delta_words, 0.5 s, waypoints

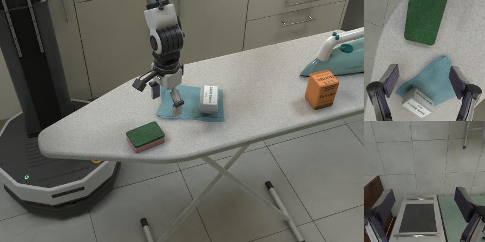R -590 793 732, 0 100 0, 94 0 33, 96. L -46 946 958, -3 100 -5, -64 1 77, 83. Camera 1917, 0 73 69, 100 0 0

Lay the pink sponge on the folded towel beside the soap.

R right 0 tipaway 0 L left 53 down 22 near 50 tipaway 2 cw 13 tipright 2
